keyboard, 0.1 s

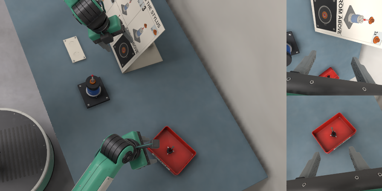R 142 1068 239, 55 81 18, 32 -1 -95, 66. L 26 996 609, 50 86 0, 85 -49 17, 81. Camera 1232, 10 92 38, 99 -11 0

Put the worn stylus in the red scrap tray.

-
